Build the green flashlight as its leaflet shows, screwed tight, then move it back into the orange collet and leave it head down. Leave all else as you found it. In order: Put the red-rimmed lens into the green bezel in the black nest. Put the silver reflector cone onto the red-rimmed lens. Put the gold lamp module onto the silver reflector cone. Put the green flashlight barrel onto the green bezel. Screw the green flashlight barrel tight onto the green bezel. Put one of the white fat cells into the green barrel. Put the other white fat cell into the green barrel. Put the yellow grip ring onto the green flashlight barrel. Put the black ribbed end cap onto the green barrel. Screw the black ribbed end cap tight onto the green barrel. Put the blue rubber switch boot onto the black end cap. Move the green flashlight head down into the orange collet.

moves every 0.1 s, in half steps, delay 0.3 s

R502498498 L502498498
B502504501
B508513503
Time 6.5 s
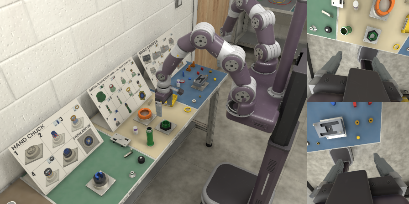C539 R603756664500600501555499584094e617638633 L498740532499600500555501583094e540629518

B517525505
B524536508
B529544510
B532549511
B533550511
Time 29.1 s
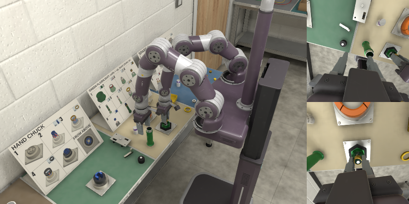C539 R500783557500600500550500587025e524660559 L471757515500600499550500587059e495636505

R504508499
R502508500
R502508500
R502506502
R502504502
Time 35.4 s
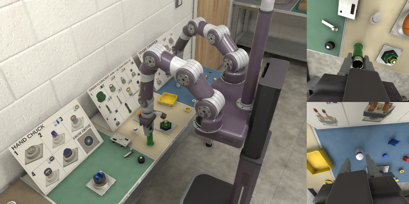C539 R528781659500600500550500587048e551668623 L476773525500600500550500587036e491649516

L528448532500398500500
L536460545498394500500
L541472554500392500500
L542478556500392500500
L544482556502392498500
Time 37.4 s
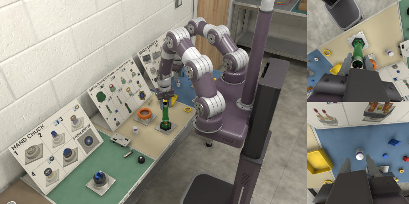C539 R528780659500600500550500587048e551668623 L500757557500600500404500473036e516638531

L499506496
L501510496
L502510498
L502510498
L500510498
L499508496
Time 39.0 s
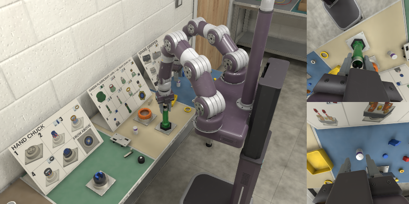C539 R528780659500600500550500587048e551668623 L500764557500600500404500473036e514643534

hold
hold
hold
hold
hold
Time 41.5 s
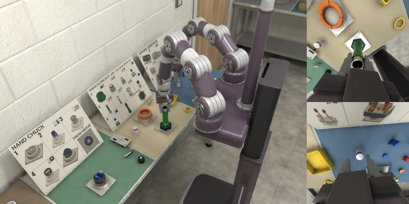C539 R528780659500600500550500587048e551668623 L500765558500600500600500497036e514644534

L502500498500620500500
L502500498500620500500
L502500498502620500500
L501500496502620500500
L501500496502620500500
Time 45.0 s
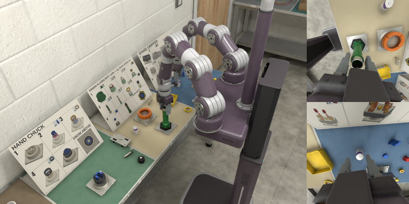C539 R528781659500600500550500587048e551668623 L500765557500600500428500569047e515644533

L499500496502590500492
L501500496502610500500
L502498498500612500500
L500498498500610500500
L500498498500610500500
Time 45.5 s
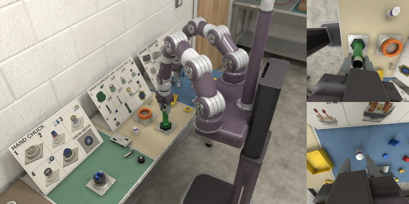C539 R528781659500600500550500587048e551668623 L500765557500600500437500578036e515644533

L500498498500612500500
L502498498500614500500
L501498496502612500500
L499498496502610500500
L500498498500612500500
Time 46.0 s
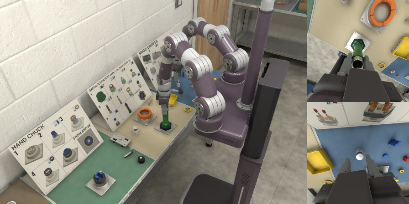C539 R528781659500600500550500587048e551668623 L500765557500600500534500594036e515644533

L500498498500612500500
L502498498500610502500
L502498498502612502500
L500498498500612500500
L500498498500612500500
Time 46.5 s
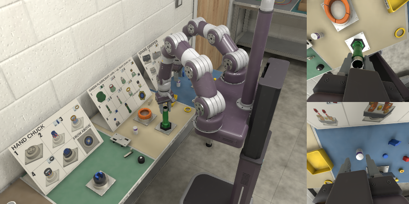C539 R528781659500600500550500587048e551668623 L500765557501600500598499519036e515644533

L499498496502612500500
L499500496502610500500
L500500498500612500500
L500500498500612502500
L501500496502610502500
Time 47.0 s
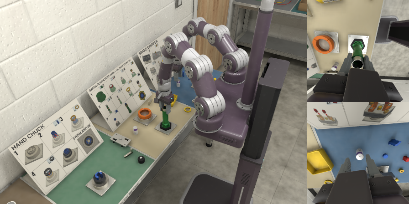C539 R528781659500600500550500587048e551668623 L500765557501600500567500426036e515644533

L502500498502612500500
L500498498500612500500
L500498498500604500500
L500500498502566500500
hold
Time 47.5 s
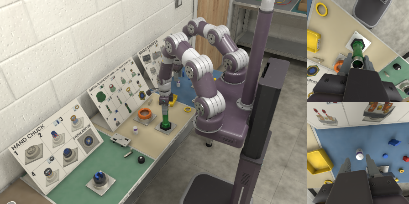C539 R528781659500600500550500587048e551668623 L500765557500600500461499408036e515644533

hold
L502500498500500500500
hold
L500500498500492500511
L499498496500454500500
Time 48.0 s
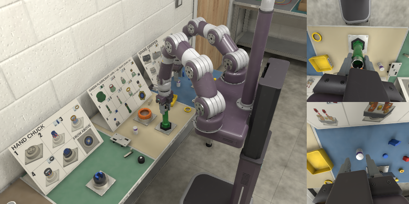C539 R528780659500600500550500587048e551668623 L500765557500600500429500430036e515644533

L501498496500412500500
L502498498500392500500
L502500498500390500500
L502498498500390500500
L501498496500388500500
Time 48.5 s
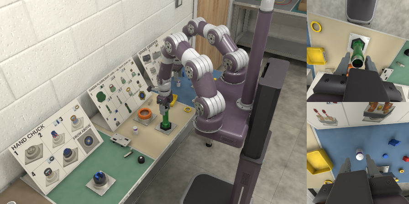C539 R528781659500600500550500587048e551668623 L500765557500600500464500407047e515644532

L500498498498388500500
L500500498498388500500
L502500498500388500500
L501498496500388500500
L501498496498388500500
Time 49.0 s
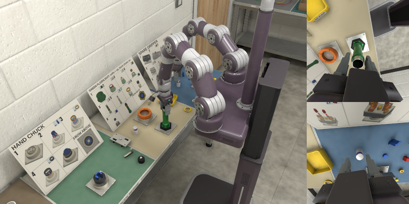C539 R528780659500600500550500587048e551668623 L500765557500600500561500421047e515645533

L500498498498390500500
L500498498500390500500
L502498498500388502500
L502498498500388500500
L502498498500390500500
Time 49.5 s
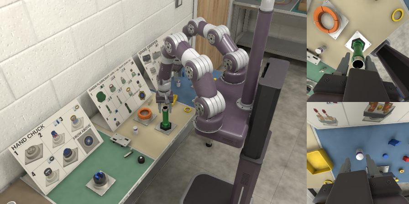C539 R528780659500600500550500587048e551668623 L500765557500600500600500502047e515645533

L500498498500388500500
L500500498500388500500
L500500498500388500500
L502498498500390500500
L502498498500388500500
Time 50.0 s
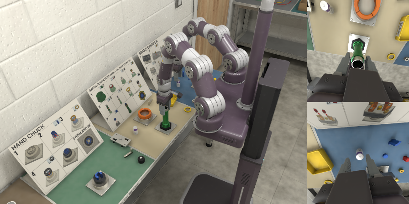C539 R528781659500600500550500587048e551668623 L500765557500600500550500587047e515644532

L502498498498396500482
L502498498500436500500
L500498498500488502500
L500498498500550500500
L502498498502598500500
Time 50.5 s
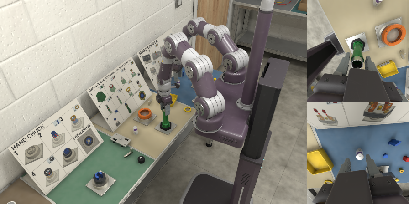C539 R528780659500600500550500587048e551668623 L500765557500600500453500588046e515645533

L502498498502618500492
L500498498502622500500
L500498498500620500500
L500498498502622500500
L502498498502622500500
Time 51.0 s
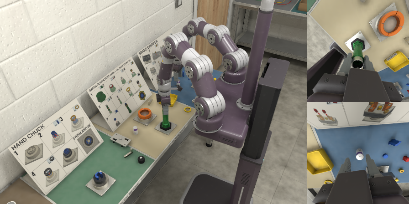C539 R528781659500600500550500587048e551668623 L500765557500600500500500600037e515644532

L502498498502622500500
L502498498502622500500
L502498498500622500500
L502498498500622500500
L499498496502622500500
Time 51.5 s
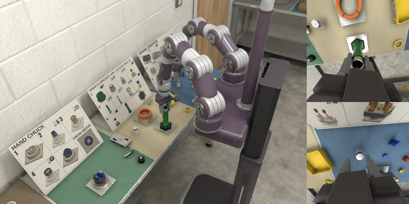C539 R528781659500600500550500587048e551668623 L500765557500600500594500533037e515645532

L499498496502622500500
L499498496500622500500
L500498498500622500500
L502498498500620500500
L502498498502622500500
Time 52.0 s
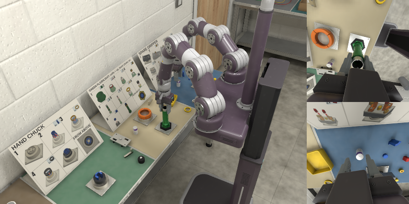C539 R528781659500600500550500587048e551668623 L500765557501600500570500429037e515645532

L501498496502622500500
L499498496502622500500
L500498498502614500500
L500498498500572500500
L500498498500526502500
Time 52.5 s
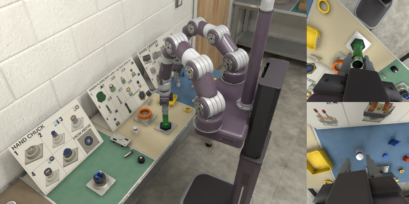C539 R528781659500600500550500587048e551668623 L500765557500600500478500403037e515645532

hold
hold
L502498498500452500511
L502498498500402500500
L499498496498380502500
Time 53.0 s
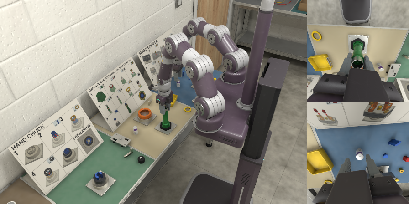C539 R528781659500600500550500587048e551668623 L500765557500600500430500428037e515645532

L499500496498380502500
L502500498500378500500
L502498498500378500500
L501498496500378500500
L502498498498380500500
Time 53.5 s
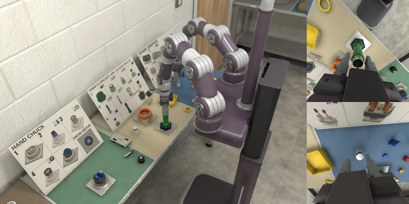C539 R528781659500600500550500587048e551668623 L500765557500600500513500401048e515645532

L502498498498380500500
L500498498500380500500
L500500498500378500500
L501500496500378500500
L502498498498380500500
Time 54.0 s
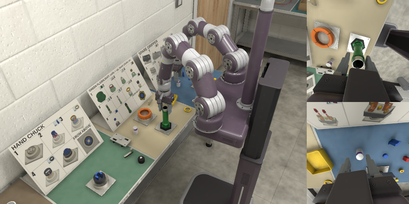C539 R528781659500600500550500587048e551668623 L500765557500600500595500468048e515645532

L502498498498380500500
L500498498500380500500
L500498498500380502500
L502498498500380502500
L502498498500380500500
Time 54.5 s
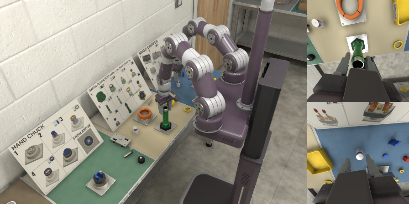C539 R528781659500600500550500587048e551668623 L500765557500600500577500564048e515645532

L502498498500378500500
L500498498500378500500
L501500496500380500500
L501498496500388500482
L502498498500430500500
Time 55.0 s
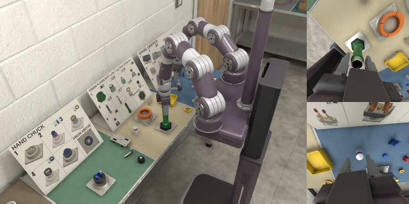C539 R528781659500600500550500587048e551668623 L500765557500600500466500594048e515645532

L500498498500486500500
L500498498500548500500
L500498498500594500500
L502498498502616500492
L502498498502620500500
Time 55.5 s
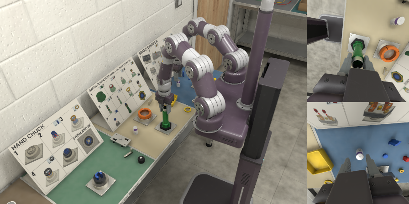C539 R528780659500600500550500587048e551668623 L500765557500600500421500561036e515645532

L502498498502618500500
L500498498502618500500
L500498498502618500500
L500498498500618500500
L502498498500620500500
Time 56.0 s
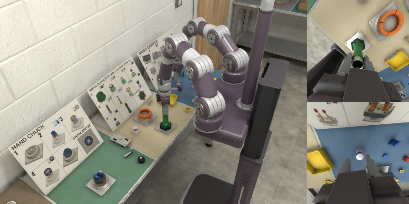C539 R528780659500600500550500587048e551668623 L500765557500600500513500599036e515645532

L502498498502618500500
L502498498502618500500
L502498498500618500500
L502498498500618500500
L499498496500620500500
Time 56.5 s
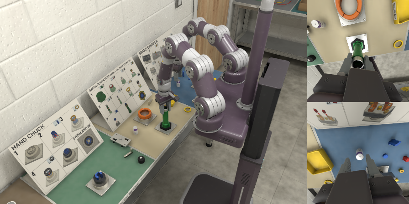C539 R528781659500600500550500587048e551668623 L500765557500600500594500534036e515645532

L499498496502620500500
L499498496502618500500
Re500504500 L500500498500618500500e495498507
L500500498500618500500
L502500498500618500500
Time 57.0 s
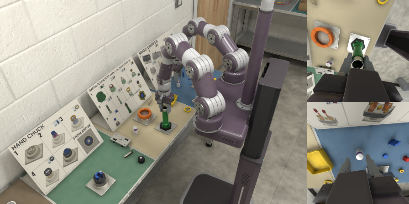C539 R528781659500600500550500587048e551668623 L500765557500600500573500432036e515645532

L501500496502620500500
L501500496502620500500
L499498496502614500500
L502498498500582500500
L502498498500544500500
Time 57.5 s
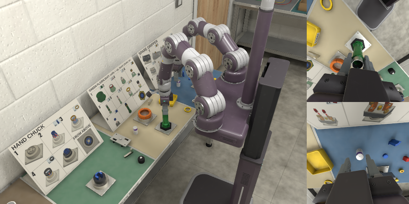C539 R528781659500600500550500587048e551669623 L500765557500600500485500401037e515645533

hold
L500498498500508500500
hold
hold
R504514501
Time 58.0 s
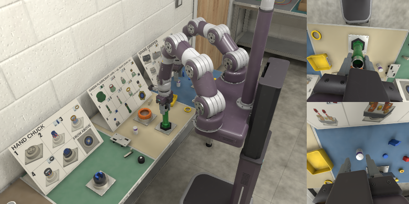C539 R528781659500600500550500587048e551669623 L500765557500600500432500427037e515645533

R507528507
R507532505
R502524502500500500469 L502498498502502500517
hold
R500500498
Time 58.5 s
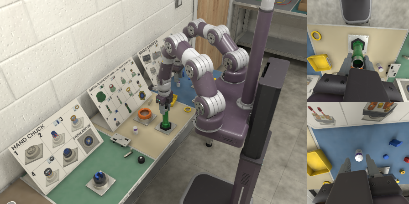C539 R529785661500600500550500587048e552673625 L500765557500600499431500428036e515645533

hold
R502494498 L501496496500500500500
R502480498500500502492 L500482498500494500500
R499462496 L499464496500482500494
R498444486 L495448493500452502500
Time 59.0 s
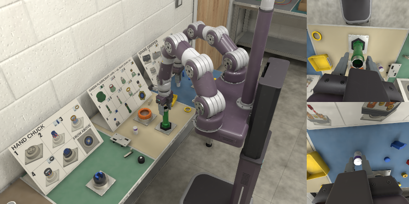C539 R529787661501600500550500587025e552675625 L500765557500600500431500428053e515645532

R495436472 L484444487500422500500
R487438445500500498500 L463460474498404500500
R479444420 L445482463498396500500
R474452405 L436502458498392500500
R475460401 L436512456500392500500
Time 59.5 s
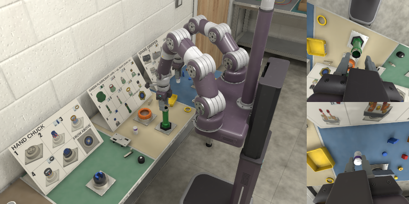C539 R527774655500600500550500587025e552661620 L496754555500600500475500403047e516637526

R477464398 L436518458500392500500
R477464398 L436522458498390500500
R475466399 L438524458498390500500
R475466399 L438524458498392502500
R475466399 L436524458498392502500
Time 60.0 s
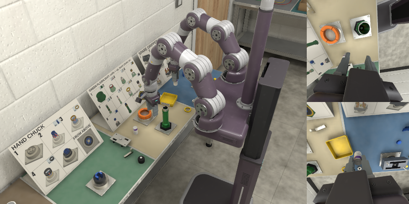C539 R521764632500600501550499587025e548649608 L480757545501600500561500421047e507638521

R475466399 L438526458498392502500
R475466399 L438528458498390502500
R475464399 L439530460498390500500
R475464399 L443536463498392500500
R475466399500500500500 L452542467498398502500
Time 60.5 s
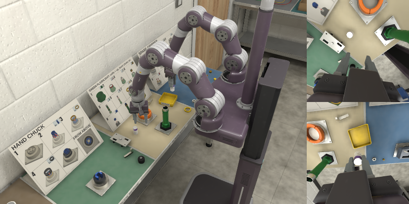C539 R513756606500600501550499587025e545639590 L464763534501600500600499509047e495645516

R475466401 L468540477498418502500
R475466401 L484532488500442502500
R475466401 L495518495500470502500
R476470405
R480480416
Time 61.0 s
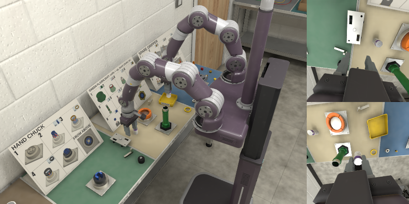C539 R505746577500600501550499587025e545632570 L451774526501600500553499585047e484657511

R485494434
R491510461
R497520484
R499516496
L502498502
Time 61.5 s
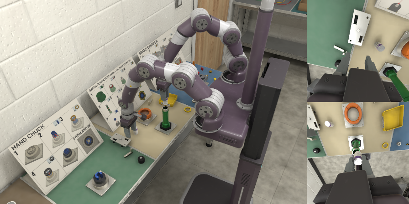C539 R500742558500600501550499587025e544631560 L451775526500600500550500587047e483658511

hold
R504498499
hold
hold
hold
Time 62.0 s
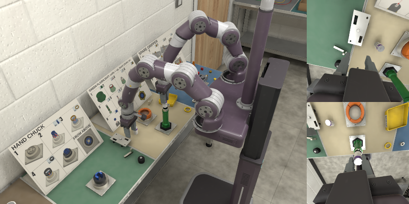C539 R500745557500600500550500587025e542633559 L451775526500600500550500587047e483658511

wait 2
R504498501 L502496502
hold
L504498501
hold
R502500502
hold
R504502499
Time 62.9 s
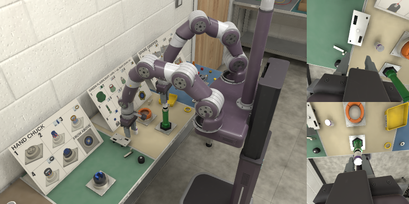C539 R500745557500600500550500587025e542633559 L451775526500600500550500587047e484658511

R504506499
R506510499
R504508499
R502506500500500500500
R502504500
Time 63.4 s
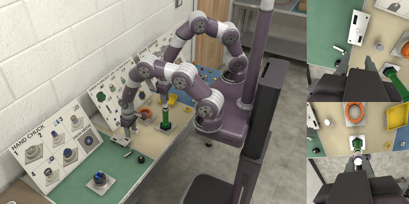C539 R500746558500600500550500587025e542633559 L451775526500600500550500587047e484658511

R502504500
R502504500
R502504502
hold
hold
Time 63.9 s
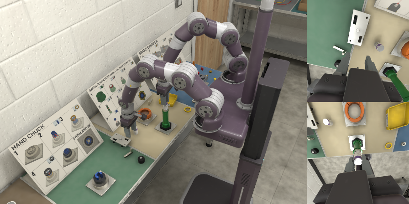C539 R500749557500600500550500587025e540635559 L451775526500600500550500587047e484658511

R504516499
R504534499
R502536500
R502528500500500500517
R502514500
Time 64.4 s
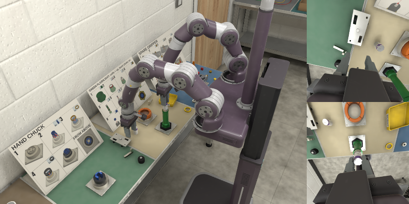C539 R500752557500600500550500587025e538637559 L451775526500600500550500587047e484658511

R504504501
hold
R504496501500500500525 L503498504
R504482501 L503496518
R509468507 L506494536
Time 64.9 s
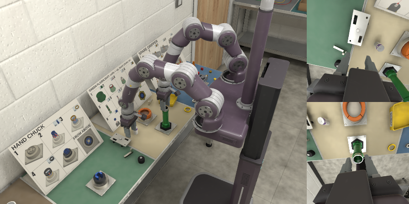C539 R500757557501600500550500587042e536640559 L451775526500600500550500587047e484658511

R526472522 L512494559
R543486539 L515498577
R558508555 L513510577
R568526566 L511522565
R572538567500500500500 L508530537
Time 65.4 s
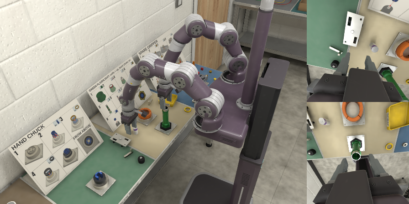C539 R503753559501600500550500587067e539636560 L452774533500600500550500587047e485658515

R572546565 L504528513
R571550563 L502516502
R569556561 L502504500
R564562558
R560570553e504562558 Le498502500
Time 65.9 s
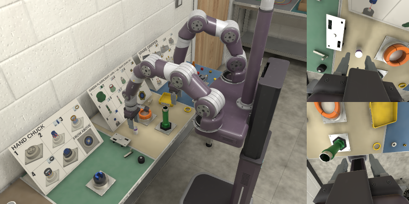C539 R519760576500600499550500587067e542637572 L454780547500600500550500587047e487666524

R545572541
R529570528
R514552514
R507536503
R500516500
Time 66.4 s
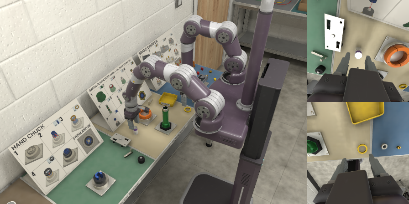C539 R536780591501600499550500587067e543655588 L454781547500600500550500587047e487666524

R498504500
hold
hold
hold
hold
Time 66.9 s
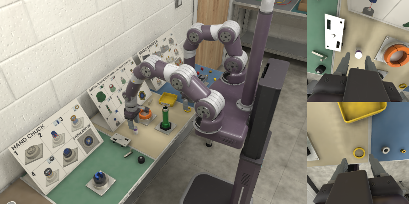C539 R537787593501600500550500587067e546661587 L454781547500600500550500587047e487666524

hold
R502500498 L500500498
hold
hold
R502498498
hold
